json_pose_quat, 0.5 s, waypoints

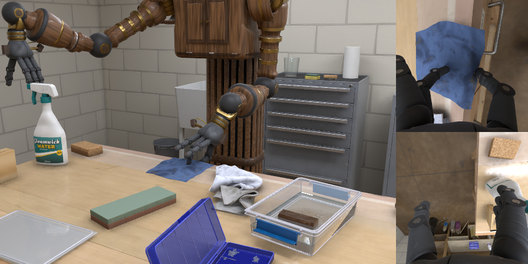R 661 -453 255, 0 0 -100, 0 100 0, 126, tips 0 -75 145, 23 74 147, 0 74 147, -23 74 147. L 470 133 0, 50 -31 -81, -85 0 -53, 50, tips 0 35 145, 23 -102 129, 0 -33 146, -23 -102 129. Camera 1570 800 436, -83 -49 -25, -51 86 -1
{"right": {"position": [0.661, -0.453, 0.255], "rotation": [0.000, 0.000, -1.000, 0.000], "gripper": 0.126, "thumb": [0.000, -0.075, 0.145], "index": [0.023, 0.074, 0.147], "middle": [0.000, 0.074, 0.147], "ring": [-0.023, 0.074, 0.147]}, "left": {"position": [0.470, 0.133, 0.000], "rotation": [0.085, -0.640, 0.702, -0.299], "gripper": 0.050, "thumb": [0.000, 0.035, 0.145], "index": [0.023, -0.102, 0.129], "middle": [0.000, -0.033, 0.146], "ring": [-0.023, -0.102, 0.129]}}

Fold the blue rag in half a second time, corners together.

{"right": {"position": [0.661, -0.452, 0.255], "rotation": [0.000, -0.001, -1.000, 0.000]}, "left": {"position": [0.463, 0.134, 0.005], "gripper": 0.031, "thumb": [0.000, 0.026, 0.144], "index": [0.023, -0.098, 0.132], "middle": [0.000, -0.023, 0.146], "ring": [-0.023, -0.099, 0.133]}}
